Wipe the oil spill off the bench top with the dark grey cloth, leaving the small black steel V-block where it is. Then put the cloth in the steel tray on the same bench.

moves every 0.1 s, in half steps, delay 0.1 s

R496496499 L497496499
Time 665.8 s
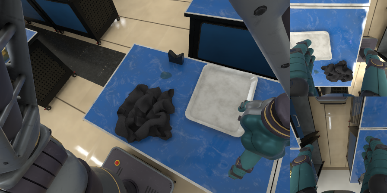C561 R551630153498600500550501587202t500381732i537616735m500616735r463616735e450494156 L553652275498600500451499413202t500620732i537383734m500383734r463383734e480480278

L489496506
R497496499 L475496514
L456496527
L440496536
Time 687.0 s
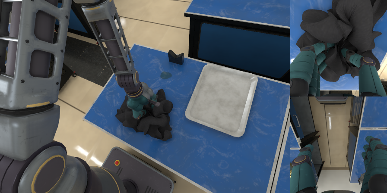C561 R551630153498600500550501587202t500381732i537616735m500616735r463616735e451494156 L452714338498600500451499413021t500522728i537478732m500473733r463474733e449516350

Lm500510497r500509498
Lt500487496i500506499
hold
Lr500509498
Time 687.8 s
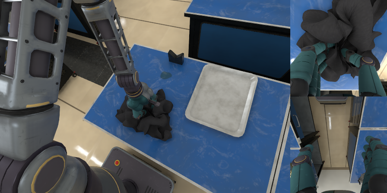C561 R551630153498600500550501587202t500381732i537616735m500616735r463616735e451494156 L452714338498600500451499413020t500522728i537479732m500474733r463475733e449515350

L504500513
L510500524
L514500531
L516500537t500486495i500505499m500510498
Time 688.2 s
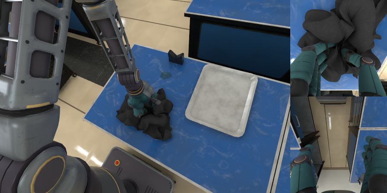C561 R551630153498600500550501587202t500381732i537616735m500616735r463616735e451494156 L453714341498600500451499413019t500522728i537480732m500475733r463476733e450515350

L517500539
L519502540m500510497
L521502539t500485495i500505499m500511497r500509498
L520502538
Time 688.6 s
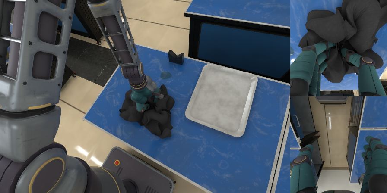C561 R551630153498600500550501587202t500381732i537616735m500616735r463616735e451494156 L457714348498600499451498413018t500522729i537481732m500476734r463477733e453515348

L521502539
L519502540t500484494i500506498m500511497r500509497
L519502538
L517502541
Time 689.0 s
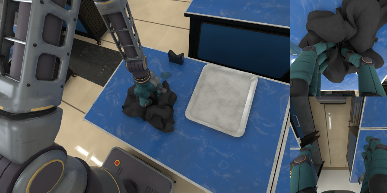C561 R551630153498600500550501587202t500381732i537616735m500616735r463616735e451494156 L461714356498600499451498413018t500522729i537481732m500476734r463477733e457515347

L519502540
L519502540
L521500539
L519500540
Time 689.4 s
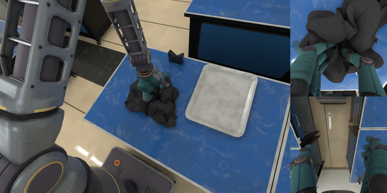C561 R551630153498600500550501587202t500381732i537616735m500616735r463616735e451494156 L466714363498600499451498413018t500522729i537482732m500476734r463477733e460516346

L519502538
L519502538
L518502536
L517502534
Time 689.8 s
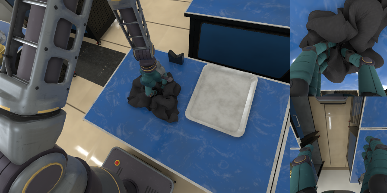C561 R551630153498600500550501587202t500381732i537616735m500616735r463616735e451494156 L470714371498600499451498413017t500522729i537482732m500476734r463477733e463518346

L517502532
L513502527e518516498
L508502518e516514499
L503502510e511510501
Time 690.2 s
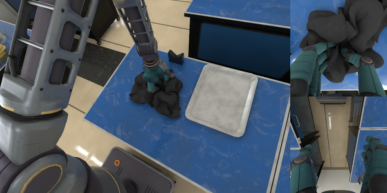C561 R551630153498600500550501587202t500381732i537616735m500616735r463616735e451494156 L473714377498600499451498413017t500522729i537482732m500476734r463477733e466520345

hold
hold
hold
hold
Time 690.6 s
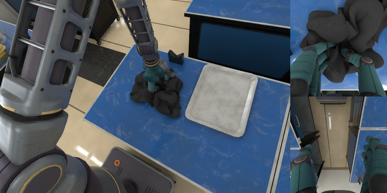C561 R551630153498600500550501587202t500381732i537616735m500616735r463616735e451494156 L473714377498600499451499413017t500522729i537482732m500476734r463477733e466520345

L499502504502502499500
L500502506502506499500
L500502506500510500500
L501502508500512500500
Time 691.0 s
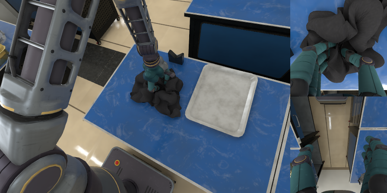C561 R551630153498600500550501587202t500381732i537616735m500616735r463616735e451494156 L474714378498600500448499415017t500522729i537482732m500476734r463477733e466520345

L503502510502514499500
L503502510501514497500
L504502511501514497500
L504504513502514499500
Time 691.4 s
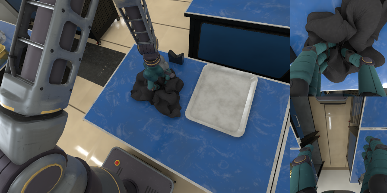C561 R551630153498600500550501587202t500381732i537616735m500616735r463616735e451494156 L474714380499600500440500420017t500522729i537482732m500476734r463477733e465520346

L504504513502514499500
L504504513502514499500
L504504513503512497500
L504504513503512497500
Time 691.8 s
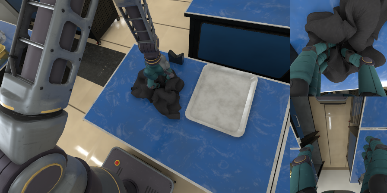C561 R551630153498600500550501587202t500381732i537616735m500616735r463616735e451494156 L476714382500600501432501427017t500522729i537482732m500476734r463477733e464521347

L504504513501510497500
L507504515502510499500
L509504516502510499500
L509504516502510499500
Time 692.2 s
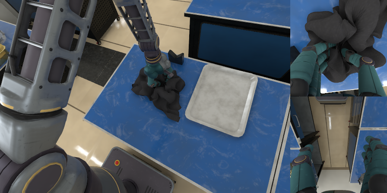C561 R551630153498600500550501587202t500381732i537616735m500616735r463616735e451494156 L477714385500600502427502431017t500522729i537482732m500476734r463477733e463521347

L507504517501508497500
L507504517503508497500
L506504519503508497500
L508504518501508497500
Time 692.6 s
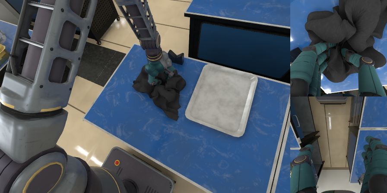C561 R551630153498600500550501587202t500381732i537616735m500616735r463616735e451494156 L479714388502600503423503437017t500522729i537482732m500476734r463477733e463522349

L508504518501506497500
L511504520504506499500
L511504522504506499500
L512504519501506497500
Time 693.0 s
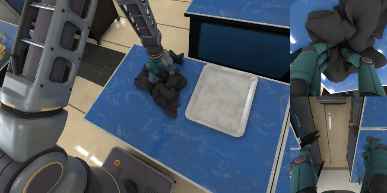C561 R551630153498600500550501587202t500381732i537616735m500616735r463616735e451494156 L481714392502600503420504440017t500521729i537482732m500476734r463477733e462523349

L511504520501504497500
L509504520503504497500
L510504518503504497500
L510502518r500510497
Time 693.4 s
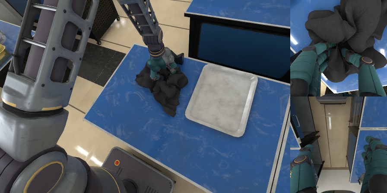C561 R551630153498600500550501587202t500381732i537616735m500616735r463616735e451494156 L483714396503600503418505442017t500521729i537482732m500476734r463477733e462525350

L507502517501502497500
L504504511
hold
L499502504
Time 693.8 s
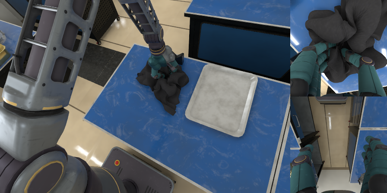C561 R551630153498600500550501587202t500381732i537616735m500616735r463616735e451494156 L485714398504600503418505443017t500521729i537482732m500476734r463477733e462526351

hold
hold
hold
L496504506502500499500
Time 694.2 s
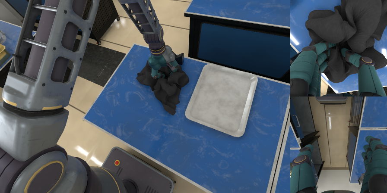C561 R551630153498600500550501587202t500381732i537616735m500616735r463616735e451494156 L485714398504600504418506443017t500521729i537482732m500476734r463477733e462526351

L489504510502498499500
L482502516502494499500
L475502521502492499500
L473504521500492500500m500511497
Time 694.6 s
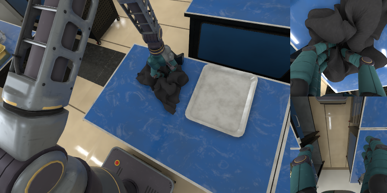C561 R551630153498600500550501587202t500381732i537616735m500616735r463616735e451494156 L483714400504600504419506441016t500521729i537482732m500476734r463476734e461526351

L471504522500490500500
L471504522500490500500
L473504519502492499500
L478502517502492499500
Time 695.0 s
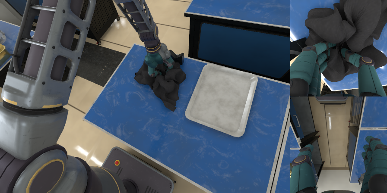C561 R551630153498600500550501587202t500381732i537616735m500616735r463616735e451494156 L478714404504600504424506436016t500521729i537482732m500477734r463476734e457527353

L482502514501492502500
L485502511501492502500
L490502507
L493504504502496499500
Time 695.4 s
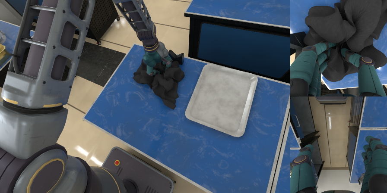C561 R551630153498600500550501587202t500381732i537616735m500616735r463616735e451494156 L476714407504600505427506432016t500521729i537482732m500477734r463476734e457527354

L498504501500496500500
L503502497500496500500
L508504493
L513504489501496502500
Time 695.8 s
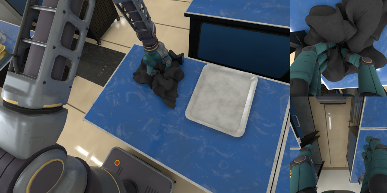C561 R551630153498600500550501587202t500381732i537616735m500616735r463616735e451494156 L477714406504600505428506430016t500521729i537482732m500477734r463476734e457527354

L520504485
L525504481500498500500
L525502481500498500500
L529502478500498500500
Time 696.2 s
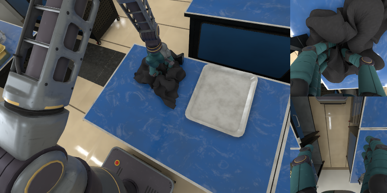C561 R551630153498600500550501587202t500381732i537616735m500616735r463616735e451494156 L481714404503600505430506429016t500521729i537482732m500477734r463476734e462527351

L531502478500498500500
L529502478500498500500
L527502481
L527502481500498500500
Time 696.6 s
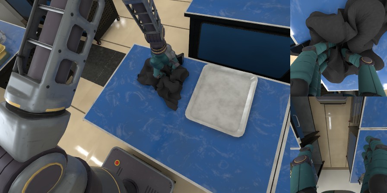C561 R551630153498600500550501587202t500381732i537616735m500616735r463616735e451494156 L487714400503600505431506428016t500521729i537482732m500477734r463476734e465527349

L525502481
L524502482
L520502483500498500500
L517502486
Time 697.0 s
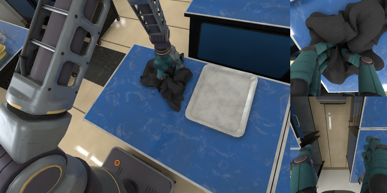C561 R551630153498600500550501587202t500381732i537616735m500616735r463616735e451494156 L492714397503600506432506427016t500521729i537482732m500477734r463476734e470526347

L513502487
L509502489
hold
L497504497
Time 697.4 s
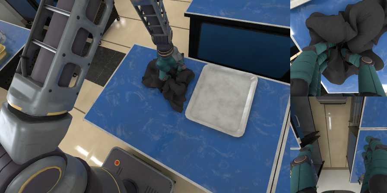C561 R551630153498600500550501587202t500381732i537616735m500616735r463616735e451494156 L494714395503600506432506427016t500521729i537482732m500477734r463476734e472526345

L489504499
L482502502
L476504504
L472502505
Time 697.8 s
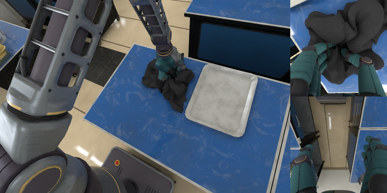C561 R551630153498600500550501587202t500381732i537616735m500616735r463616735e451494156 L492714395503600506432506427016t500520729i537482732m500477734r463476734e470526346

L469502508t500485494
L463502510
L463502510
L461504510
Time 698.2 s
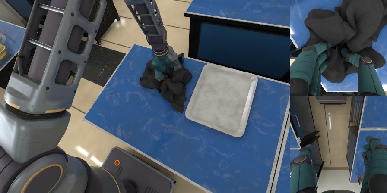C561 R551630153498600500550501587202t500381732i537616735m500616735r463616735e451494156 L487714397503600506432506427016t500520729i537482732m500477734r463476734e466525348

L461504510
L461504510
L464504512
L468504510
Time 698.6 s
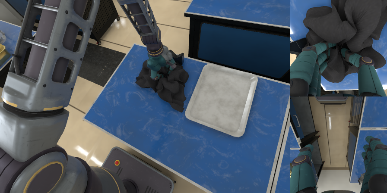C561 R551630153498600500550501587202t500381732i537616735m500616735r463616735e451494156 L480714399503600505432506427016t500520729i537482732m500477734r463476734e461525351

L468506510
L471506507
L474504504
L479504500
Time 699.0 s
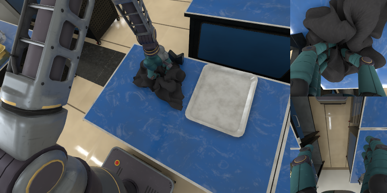C561 R551630153498600500550501587202t500381732i537616735m500616735r463616735e451494156 L475714400503600506432506427016t500520729i537482732m500477734r463476734e458525352

L483504499
L490504495
L495506491
L501504485
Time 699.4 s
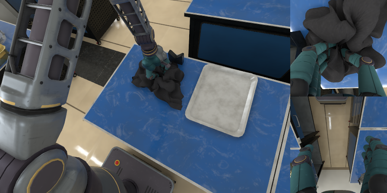C561 R551630153498600500550501587202t500381732i537616735m500616735r463616735e451494156 L474714400504600506432507427016t500520729i537482732m500477734r463476734e457525353

L508504480
L514506477
L518506477
L522506476
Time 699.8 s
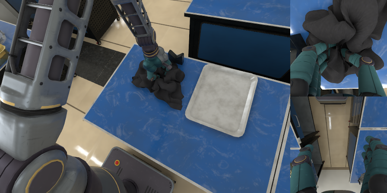C561 R551630153498600500550501587202t500381732i537616735m500616735r463616735e451494156 L477714397503600506433507426016t500520729i537482732m500477734r463476734e459524351

L524506476
L527506472
L524506476
L515506482
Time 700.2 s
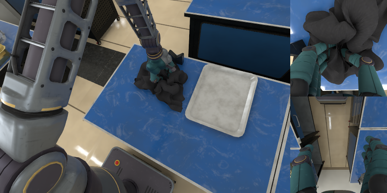C561 R551630153498600500550501587202t500381732i537616735m500616735r463616735e451494156 L481714393503600506433507426016t500520729i537482732m500477734r463476734e463523349

L506506492
hold
hold
hold
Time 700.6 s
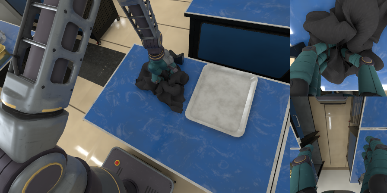C561 R551630153498600500550501587202t500381732i537616735m500616735r463616735e451494156 L483714392503600506433506426016t500520729i537482732m500477734r463476734e464523348

hold
L508506487
L517504480
L519504475
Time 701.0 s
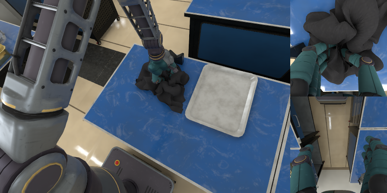C561 R551630153498600500550501587202t500381732i537616735m500616735r463616735e451494156 L484714391503600506433506426016t500520729i537482732m500477734r463476734e465523348

L516504478
L510504480
L505504482
L498504482
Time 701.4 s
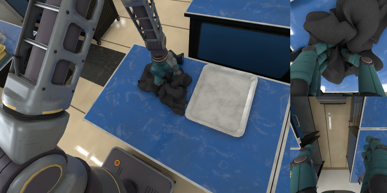C561 R551630153498600500550501587202t500381732i537616735m500616735r463616735e451494156 L487714387503600506433507426016t500520729i537482732m500477734r463476734e468522346

L493504483
L485504486
L479504488
L475504487
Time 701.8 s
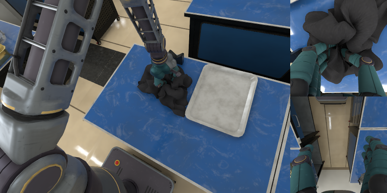C561 R551630153498600500550501587202t500381732i537616735m500616735r463616735e451494156 L486714385503600506432507427015t500520729i537482732m500477734r463476734e467522346

L473502488
L472502486
L470504486
L470502486
